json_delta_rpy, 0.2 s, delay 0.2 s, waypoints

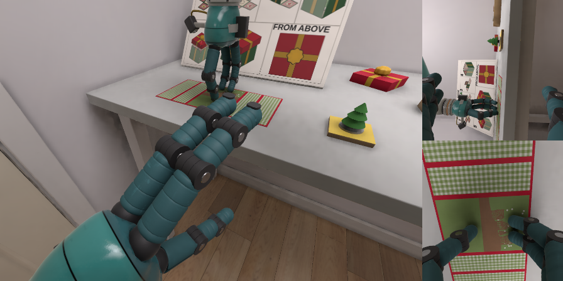R 567 43 17, 0 0 -100, 93 -37 0, 39, tips 0 -28 146, 12 28 147, -12 28 147. L 303 12 30, 80 -61 0, 0 0 -100, 126, tips 0 75 145, 12 -74 147, -12 -74 147. Base. Head 8 38. Camera 187 12 168, 78 11 -62, 14 -99 0

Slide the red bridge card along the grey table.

{"right": {"position": {"x": -6.9, "y": -1.0, "z": -2.0}, "rotation": {"roll": -0.1, "pitch": 0.2, "yaw": 0.0}, "grip": 0.32, "thumb": {"thumb_x": 0.0, "thumb_y": -0.8, "thumb_z": -0.3}, "index": {"index_x": 0.0, "index_y": 0.0, "index_z": -0.1}, "middle": {"middle_x": 0.0, "middle_y": -0.2, "middle_z": -0.1}}, "left": {"position": {"x": 0.2, "y": -0.3, "z": -0.2}, "rotation": {"roll": 0.1, "pitch": -0.1, "yaw": -0.1}}, "base": {"forward": -0.3, "left": -0.4, "turn_left": 0.0}, "head": {"pan": -0.1, "tilt": -0.1}}
